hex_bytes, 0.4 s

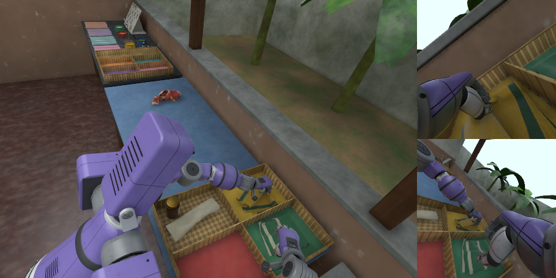R 333 783 366, 8 95 30, 25 -31 92, 40, tips 15 20 124, 21 74 125, 4 75 125, -13 75 121. L 421 994 738, 31 94 15, -84 35 -41, 2, tips 17 -40 123, 21 -57 125, 4 -58 125, -13 -56 122. Base. Camera 1025, 7 66 75, 99 -11 0

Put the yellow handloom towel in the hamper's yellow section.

80080080080080080095E8008008008008008008008008008008008007FD7C87F8819800804C548048647FF7FF7A78007FF7A57FF8007B27FF800800800
